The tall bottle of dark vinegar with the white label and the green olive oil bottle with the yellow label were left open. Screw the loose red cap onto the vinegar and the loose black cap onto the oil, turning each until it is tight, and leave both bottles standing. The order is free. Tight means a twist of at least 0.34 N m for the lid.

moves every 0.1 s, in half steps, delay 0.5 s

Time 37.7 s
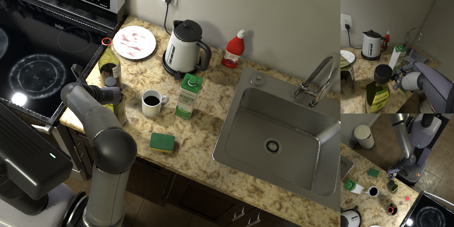C561 R473727389496588547600500509000t514551597i521547603m504533598r492535550e486653310

R518476520500426500500e625544478
R517488526500410500500e626556473
R512492529502398500500e624568474
R506496530502392500500e613578484
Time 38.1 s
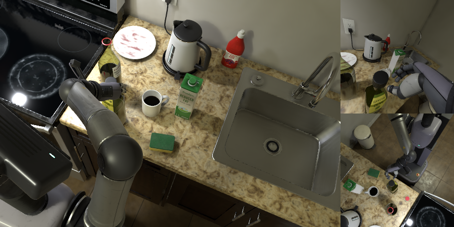C561 R473718389492588546598500517031t513518605i520562606m505560605r492534555e492654306

R500498529502390498500e602584498
R496502528502388498500e584586511
R493502525502392500500
R489504522504400501500
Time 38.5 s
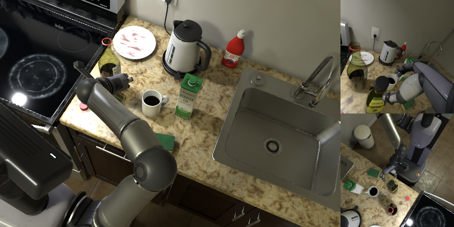C561 R475716392475589539585501552057t513505604i520574606m505575605r492534555e507659304

R489502516504416501500
R490502510504434501500
R491502504502454500500
R494500501502472500500
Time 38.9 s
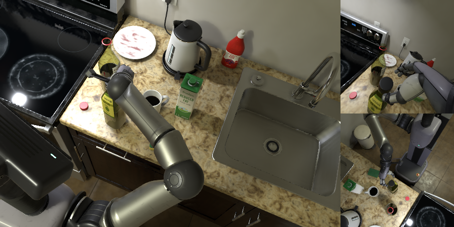C561 R475716396456589515535501594058t513504604i520574606m505575605r492534555e526674303

hold
hold
R496500499
hold
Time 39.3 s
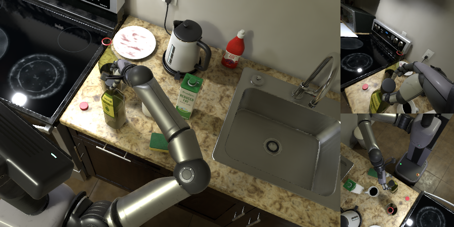C561 R473716398453588498496500600058t513504604i520574606m505575605r492534555e530684309

hold
hold
hold
R494498499
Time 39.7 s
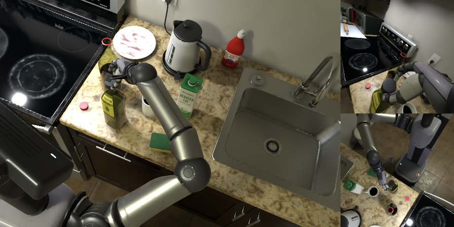C561 R473717398454588495490500599058t513504604i520574606m505575605r492534555e531685310

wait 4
R494512501t500504500m500499500
R493522503t500512500i500497500m500495500r500500499
R493528503t500504500r500500501
R495526503i500496500r500500501
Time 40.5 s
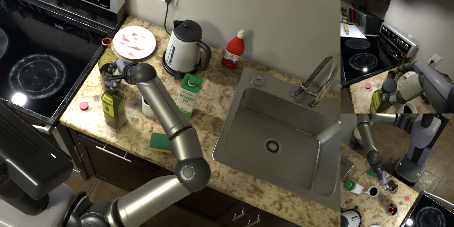C561 R473717398454588495490500599058t513504604i520574606m505575605r492534555e530685310

Rt500506500i500497500m500496500r500500499
R496508501t500499500m500499500r500500499
hold
Rt500499500i500497500m500496500r500500501
Rt500499500i500496500m500495500
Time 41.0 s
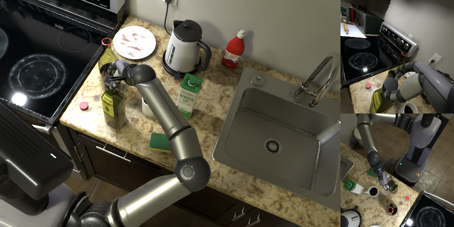C561 R472720398454588495490500599048t513511604i520572606m505571605r492534556e531686311

Ri500495500m500495500
Ri500495500m500495500
Ri500494500m500495500
Ri500494500m500495500
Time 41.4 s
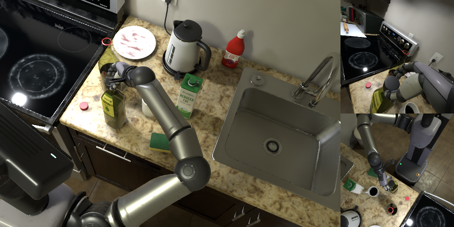C561 R472721398454588495490500599045t513511604i520569606m505569605r492534555e531686311

Ri500494500m500495500
Rt500505499i500497499m500498499
Rt501519497i499493497m500494497r500500498
Rt502532491i498486495m500488494
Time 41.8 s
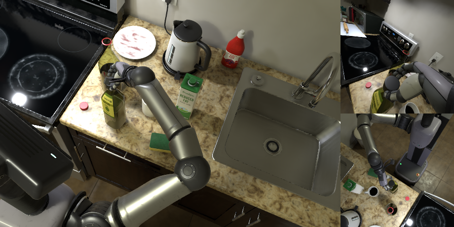C561 R472721398454588495490500599041t513510604i520564606m505563605r492534556e531686311

R498500498t504538487i498481493m499483492r500500497
R498504500500502500500t504536488m499483493
R498510500500504500500t504537486i498479493m499481492r500500498
R498516500500506500500r500500498
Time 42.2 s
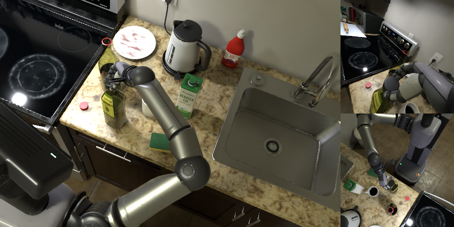C561 R472721398454588495490500599035t513511604i520559605m505559605r492534556e531686311

R498520500498508500500r500500498
R498522500498512500500e502500498
R498524500498514500500i497479493r500500498
R498526500498518500500
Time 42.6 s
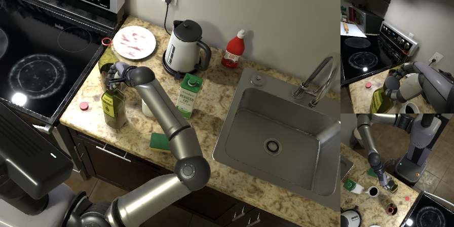C561 R472722398454588496490500599031t512515604i520559605m505558604r492534553e531686311

R498526500496524499500
R498524500496530499500t505537486i496480494m499482493r500501498
R496524499496534499500
R496524501498536500500
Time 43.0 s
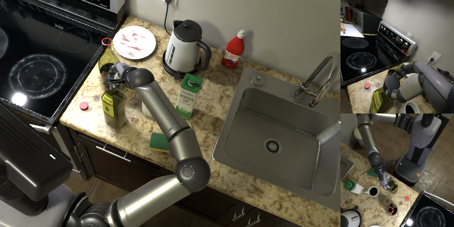C561 R472722398453588499494499600031t512515604i521559605m505558604r492534550e531685310

R496524501498534500500
R498522502498524500500i497479493r500501499
hold
R499522504
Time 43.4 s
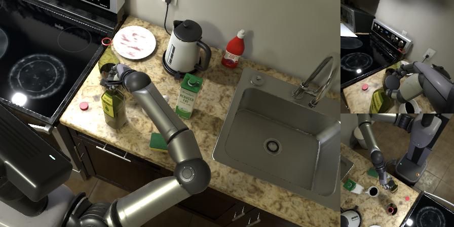C561 R472722398453588504507499600031t511516604i521559605m505558604r492535548e529682308

hold
hold
hold
R497524505496504497500
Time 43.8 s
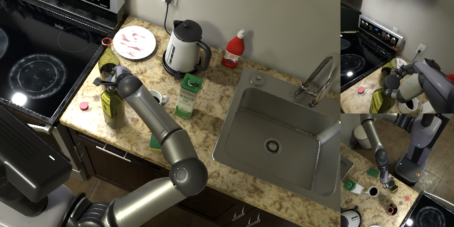C561 R472723398454588512522498598030t512516604i522559606m504558604r492536547e527677306

R497528505
R497530505496506497500
R497532505496510499500
R497532504496518499500
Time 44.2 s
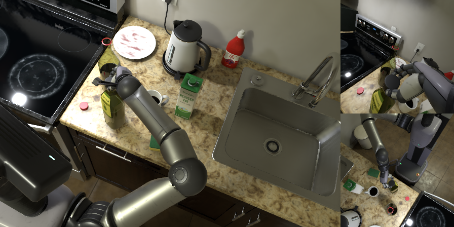C561 R472723398454588512523499597030t512516604i522559606m504558604r492536547e527677306

R497532504496524499500
R497532504496528499500e475476503
R497532504496528497500e474478505
R499530506496522497500
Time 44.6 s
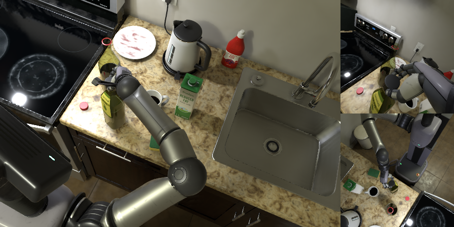C561 R472723398454588513525499597030t512516604i523559606m504558604r492536547e526676306

hold
R501530506496508499500
hold
hold
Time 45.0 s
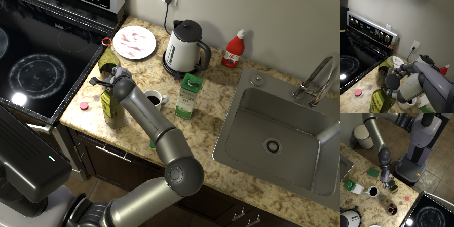C561 R472723398455588518535499594030t511516603i523559606m504559605r492536547e523672306

hold
R501522506496496497500
R501516506496490497500
R501510506496486499500
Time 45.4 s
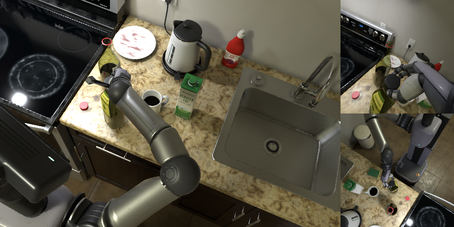C561 R472723398457588521541499591030t510516603i523559606m504559605r492536547e522671306

R499504504496486499500t504528492i495485496m500486495
R499504504498490500500t501510499i498495499m501495499
R499502504t499499500i501501500m500501500
Rt499499500i501502500m500503500
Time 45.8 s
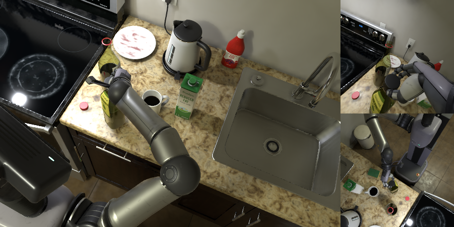C561 R472723398457588521541499591030t510516603i523559606m504559605r492536547e522671306

Rt499501499i501500500m500501500
R496500501506500501500t499500500i500501500m500502500
R494496499511502504500t500496499i500507499m500506500r500500501
R492492498517502508500t501490500i498512499m501511500r500499504
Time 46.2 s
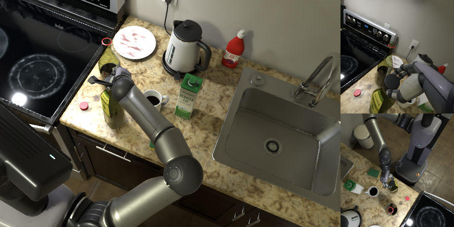C561 R472723398456588516534500594031t511515604i522559606m504558605r492536547e523673306

R491490496518502510500i497509500r500498505
R491490496520504510500t501497501m501506500r500498506
R491490496519504508500t501501501i498501500r500499505
R491492496515502507500
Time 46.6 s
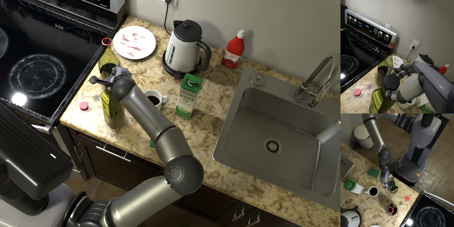C561 R472723398455588517533499594036t511513604i524561606m504560605r492536547e524673305

Rt501502500
Rr500500501
hold
hold
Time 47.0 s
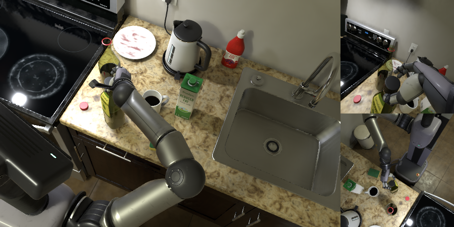C561 R471722398452583527535491593054t512505604i521572605m505571605r492534553e525673302

hold
R498500502t500505500i500495500m500496500
R498502502t500506500m500495500
Ri500495500m500495500
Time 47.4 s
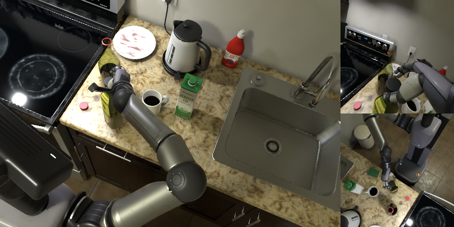C561 R470721398450581531536487592052t513507604i520572605m505571605r492534555e525673301

R498504502t500504500i500495500m500495500
R498506502t500504500i500495500m500495500
R498506502t500504500i500495500m500495500
R498508502t500499500i500495500m500496500
R498512502i500495500m500498500
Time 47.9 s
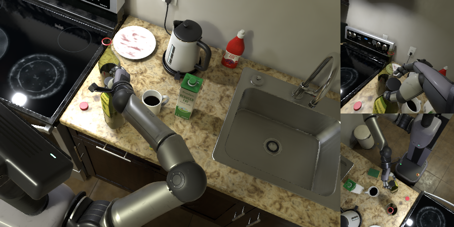C561 R470721398450581531536487592043t513512604i520568605m505568605r492534555e525673302

R498514502i500495500m500501500
R498514502t500515498i499495499m500495499r500500499
Rt502530492i498489497m500487496r500500497
Rt503540485i498483494m499482493
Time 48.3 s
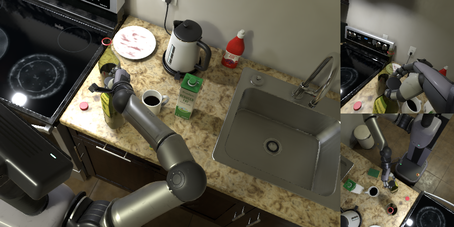C561 R470722398450581531536487592036t513514604i520562605m505563605r492534555e525673302

Rt503537485i498482494
Rt503537485i497480493m499480492r500500498
Rm500480492r500500498
Rr500500498
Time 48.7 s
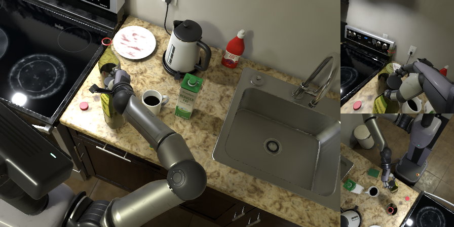C561 R470723398450581531536487592032t513515604i520559605m505561605r492534555e525674303

hold
Rt501529490i499485496m501485495r500500498
Rt500510498i500495499m500495499r500501500
R500502502t500499500i500501500m499501500r500500501
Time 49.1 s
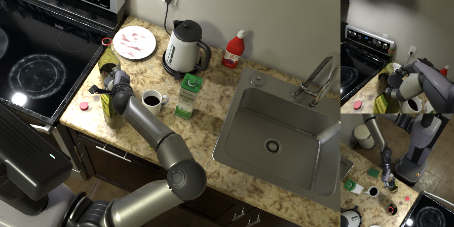C561 R470724398450581531536487593030t514517604i519559605m504560605r492534552e525674303

Rt500498500i499502500m499502500
R498500502t500497500i499503500m500503500
R498492500t499497500i499504500m500504500
R498482500t499493500i500507500m501507500r500500502
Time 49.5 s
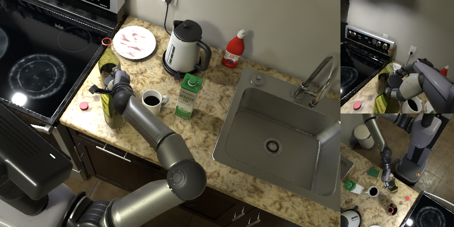C561 R470724398450581531536487592030t514517604i519559605m504560605r492534550e525674303

R498480498t498495500i501506500m501505500r500500503
R498482498t499498500r500500503
Rr500500503
hold
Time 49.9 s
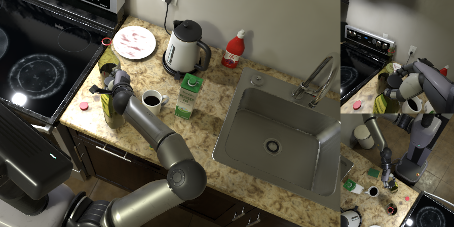C561 R470724398450581531536487592037t515513604i519562605m504563605r492534551e525674303

hold
Rt499501500
Rt499505500i500496500m501496500
Rt500505500i500495500m501495500
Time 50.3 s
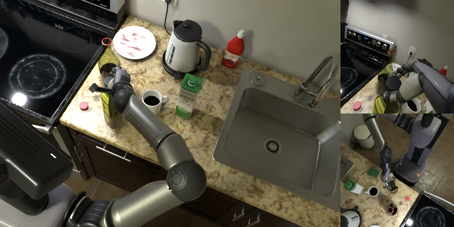C561 R471721398450581531536487592048t513508604i519569605m505569605r492534554e525673302

Rt500505500i500495500m500495500
Rt500504500i500495500m500495500
Rt500504500i500495500m500495500
Rt500499500i500495500m500498500
Ri500495500m500501500
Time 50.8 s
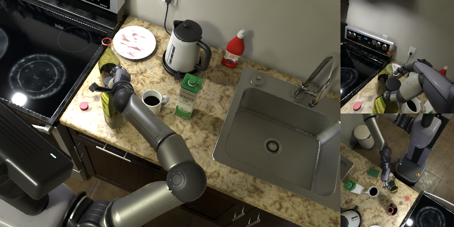C561 R471721398450581531536487592043t512511604i520567605m505567605r492534555e525673301

Ri500495500
Rt500501500i500499500m500499500
R496502499t501513498i500495498m500493498r500500499
R496504499t501521496i499491497m499489497r500500497
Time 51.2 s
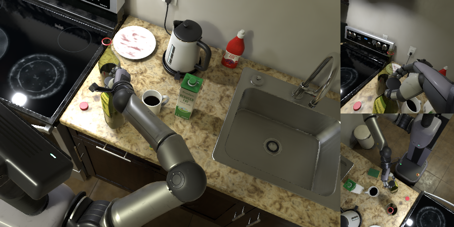C561 R471721398450581531536487592035t513514605i519561605m506562606r492534555e525673301

R496506501t501521495i499491497
R498510502t502523494i499491498m500487496
R498512502t502527492i498489497m500486495r500500498
R498514502t503530490i498487496m500484494r500500498
R497516504t503533488i498485495m499482493r500500498
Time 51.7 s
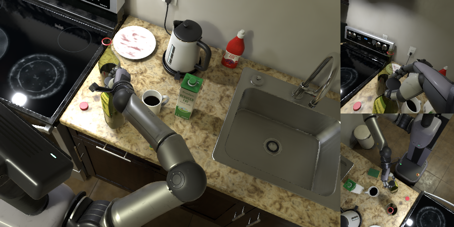C561 R471721398450581531536487592033t513514605i520557605m506562605r492534555e525673302

R499518504t503536485i497483494m499481492r500500498
Rr500500498
Rr500500498
Rr500501498
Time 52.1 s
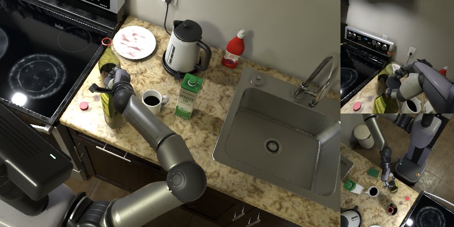C561 R471721398450580532536486592029t513517604i520555605m505561605r492534552e525673302

hold
hold
R499522506494502499500
R499526506494506499500t502534486m501480492r500501499
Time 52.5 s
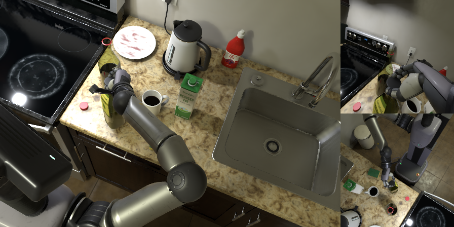C561 R471721398450580532536485592028t514518604i520556605m504561605r492534549e525673302

R501530506494508499500
R500534508494512499500t503535485m500481493
R500538508494514499500
R500540510494518499500
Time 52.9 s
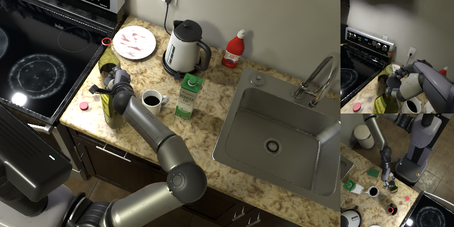C561 R471721398450580532536485592028t514518604i520556605m504561605r492535548e525673302

R500542510494524499500
R502544511492530500500
R502544509492534500500
R502544509492538500500
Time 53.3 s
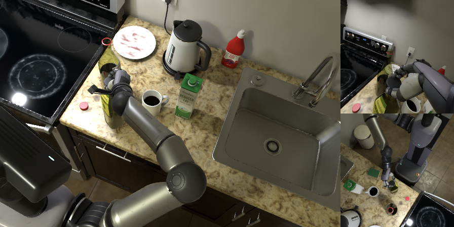C561 R471722398450580534538485591028t514518604i521556605m505562605r492536547e525673302

R501542506492536500500
R501542506490532500500
R503542505490522500500
R503542505490514500500
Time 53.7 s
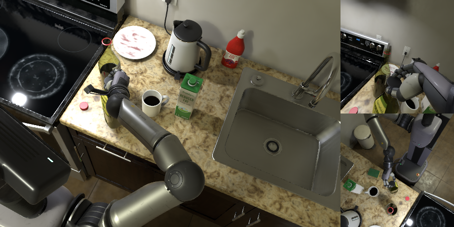C561 R470722398454579540548484586027t514520604i521557605m505563606r492536547e524673304

hold
hold
hold
hold
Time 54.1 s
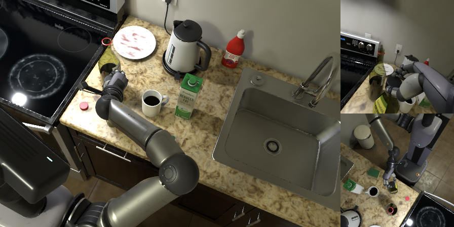C561 R470722398462579548562483577027t515521603i522557605m505564606r492536547e521671307

R505544505487508502500
R505548505487512502500
R505552505487516502500
R505554505487520502500
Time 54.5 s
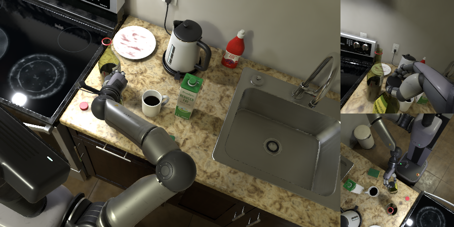C561 R470722399464579550566483573027t515521603i522558605m505564606r492536547e520670307

R505558505485522503500
R505558505485526503500
R505560503485528503500
R505560503485532503500
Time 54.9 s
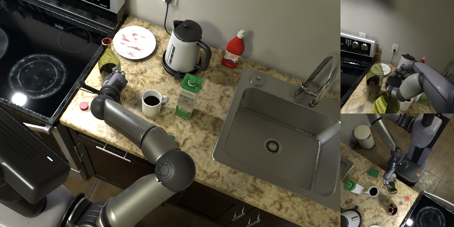C561 R470722399465579551567483572027t515521603i522558605m505564606r492536547e519670308

R505558503485532503500
R504504509500500500500
hold
hold
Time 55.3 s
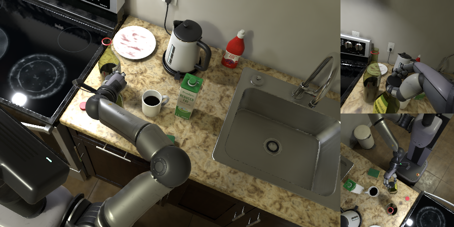C561 R470722399470579554574483566027t515522603i523559605m506565606r492536547e516668310

hold
hold
Rt502524491i498485495m501483494
Rt501509498i499495499m500494499
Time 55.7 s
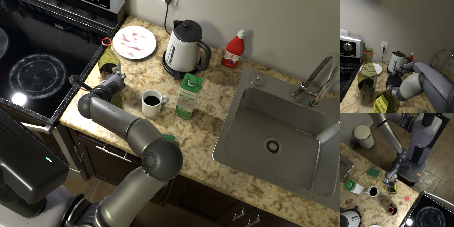C561 R470722399477578558581483556027t515523602i523560605m506567606r492536547e512666312

Rt500499500i500501500m500501500
Rt500499499i500503500m499503500
Rt500498500i499504500m500503500
Rt500497500i499505500m500504500
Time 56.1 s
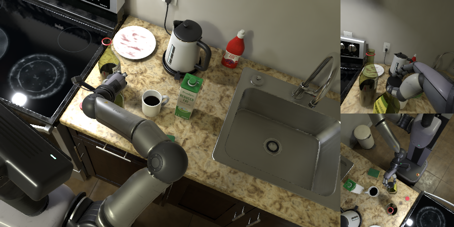C561 R471722400474578557578482560027t514522603i520559605m504565606r492536547e514666310

Rt499487501i500513500m500510499r500499504
Ri499513500m501509499r500498505
Ri498512500m501507499r500499506
Rt499497501i497507500m501502499r500499505
